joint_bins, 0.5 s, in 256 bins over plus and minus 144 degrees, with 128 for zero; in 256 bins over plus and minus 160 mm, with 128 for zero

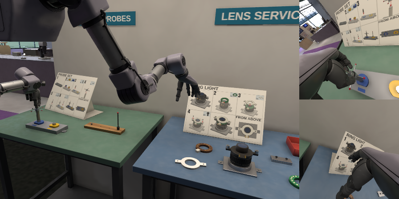R joints 18 18 88 4 -68 25, 584 -428 1120, 7 3 -100, 91 -41 5, 96, tips 15 -12 123, 26 105 124, 5 106 125, -16 106 122, -40 102 103. L joints -14 15 105 -12 -65 50, 391 409 1016, 0 -1 -100, -76 -64 1, 23, tips 15 -28 124, 22 -66 125, 5 -66 125, -11 -40 66, -27 -37 59. Torso joints 716. Base. Camera -449 -623 1399, 90 34 -28, 36 -93 2

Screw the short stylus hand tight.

128 128 128 128 128 128 255 128 128 128 128 128 128 128 128 128 128 128 128 128 128 128 138 121 118 114 108 158 29 128 123 128 128 133 128 128 135 128 128 128 128 128 128 128 128 128 128 128
